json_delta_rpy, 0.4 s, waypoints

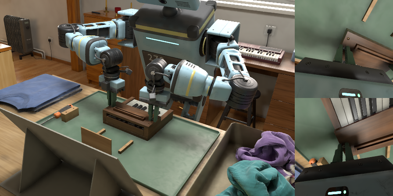R 430 -81 88, -1 0 -100, 14 99 0, 10. L 430 129 88, 1 0 -100, 17 -98 0, 9. Base. Camera 1267 585 649, -77 -45 -44, -53 85 5

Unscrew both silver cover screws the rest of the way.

{"right": {"position": {"x": 0.9, "y": -0.5, "z": 0.1}, "rotation": {"roll": 0.3, "pitch": -0.2, "yaw": 47.3}, "grip": 0.00}, "left": {"position": {"x": -1.2, "y": -0.5, "z": 0.0}, "rotation": {"roll": 0.0, "pitch": 0.6, "yaw": 47.3}, "grip": 0.00}, "base": {"forward": -0.1, "left": 0.0, "turn_left": 0.0}}
